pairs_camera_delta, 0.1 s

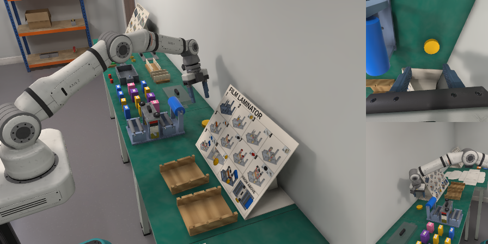R 78 -110 1349, 24 93 27, 84 -34 43, 65. Base. Camera 789, -3 -84 -55

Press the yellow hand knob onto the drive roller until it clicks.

position x=+26 y=+41 z=+18 rotation rx=-7.2 ry=-1.4 rz=-4.9
